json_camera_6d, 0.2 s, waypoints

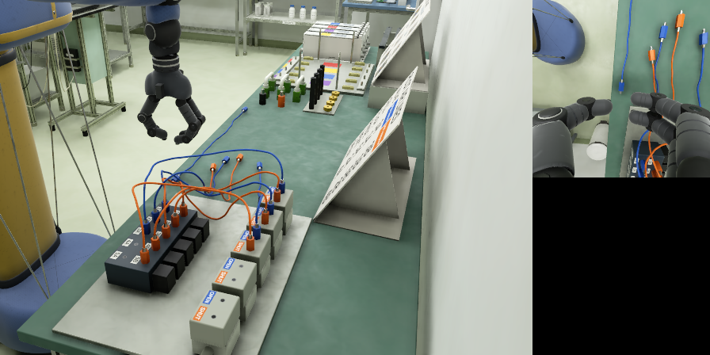R -231 -94 1178, -2 87 49, 97 14 -21, 25, tips 0 -24 158, 15 23 159, -15 23 160. Camera 622, 2 -87 -49
{"arm": {"position": [-0.231, -0.094, 1.178], "rotation": [0.252, -0.468, 0.847, 0.968, 0.141, -0.210], "gripper": 0.025, "thumb": [0.000, -0.024, 0.158], "index": [0.015, 0.023, 0.159], "middle": [-0.015, 0.023, 0.160]}}

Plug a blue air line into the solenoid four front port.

{"arm": {"position": [-0.231, -0.061, 1.206], "rotation": [0.250, -0.474, 0.844, 0.968, 0.135, -0.211], "gripper": 0.025, "thumb": [0.000, -0.025, 0.159], "index": [0.015, 0.023, 0.159], "middle": [-0.015, 0.023, 0.160]}}
